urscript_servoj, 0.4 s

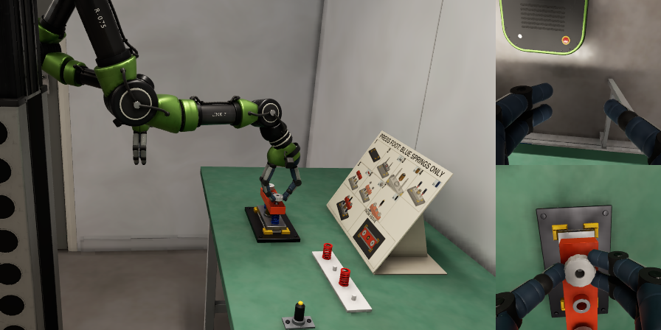R joints -19 13 77 -13 -55 -161, 576 -71 916, -5 -3 -100, -100 -7 5, 20, tips 0 -19 145, 12 17 146, -12 17 146. L joints -22 -42 124 -35 -96 -68, 183 241 922, 0 -5 -100, 1 100 -5, 50, tips 0 34 145, 12 -33 147, -12 -33 147. Torso joints 798. Base. Camera 296 -1201 1366, 16 94 -30, 99 -14 7
servoj([-0.3343, 0.2220, 1.3435, -0.2218, -0.9533, -2.8112]) # right
rq_move(216) # right
set_thumb([0.000, -0.019, 0.145]) # right
set_index([0.012, 0.017, 0.146]) # right
set_middle([-0.012, 0.017, 0.146]) # right
servoj([-0.3772, -0.7358, 2.1576, -0.6040, -1.6678, -1.1843]) # left
rq_move(155) # left
set_thumb([0.000, 0.034, 0.145]) # left
set_index([0.012, -0.033, 0.147]) # left
set_middle([-0.012, -0.033, 0.147]) # left
set_torso([0.798])
set_base([0.000, 0.000, 0.0000])

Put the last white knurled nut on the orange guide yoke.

servoj([-0.3726, 0.2563, 1.2799, -0.4614, -1.0620, -2.3470]) # right
rq_move(245) # right
set_thumb([0.000, -0.005, 0.140]) # right
set_index([0.012, 0.005, 0.142]) # right
set_middle([-0.012, 0.006, 0.142]) # right
servoj([-0.3749, -0.7350, 2.1574, -0.6043, -1.6671, -1.1867]) # left
set_middle([-0.012, -0.032, 0.147]) # left
set_base([0.000, 0.000, 0.0001])
